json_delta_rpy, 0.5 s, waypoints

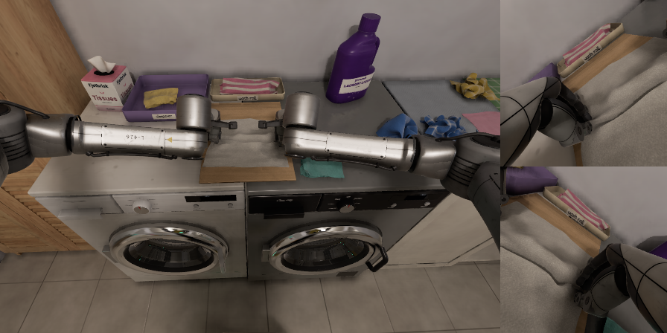R 700 -97 21, 5 0 -100, 100 1 5, 12, tips 17 40 132, 25 68 135, 7 69 135, -11 67 131. L 707 110 20, 8 0 -100, -100 -1 -8, 0, tips 18 -47 132, 24 -62 134, 6 -62 134, -11 -59 131. Base. Head 0 49. Camera 132 0 548, 66 0 -75, 0 -100 0

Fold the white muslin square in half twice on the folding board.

{"right": {"position": {"x": 2.2, "y": -0.4, "z": -3.9}, "rotation": {"roll": -0.1, "pitch": 0.0, "yaw": 0.0}, "grip": 0.00, "thumb": {"thumb_x": 1.4, "thumb_y": 15.3, "thumb_z": -4.2}, "index": {"index_x": -1.0, "index_y": -9.3, "index_z": -2.0}, "middle": {"middle_x": 0.0, "middle_y": -5.5, "middle_z": -1.3}, "ring": {"ring_x": 0.0, "ring_y": -3.3, "ring_z": 0.0}}, "left": {"position": {"x": -0.7, "y": 0.4, "z": -5.3}, "rotation": {"roll": 0.1, "pitch": 0.5, "yaw": -0.1}, "thumb": {"thumb_x": 0.0, "thumb_y": -12.1, "thumb_z": -5.0}, "index": {"index_x": -1.0, "index_y": 8.5, "index_z": -2.9}, "middle": {"middle_x": 0.7, "middle_y": 2.9, "middle_z": -1.5}, "ring": {"ring_x": 0.0, "ring_y": 0.1, "ring_z": 0.0}}, "base": {"forward": 0.0, "left": -0.2, "turn_left": 0.0}}
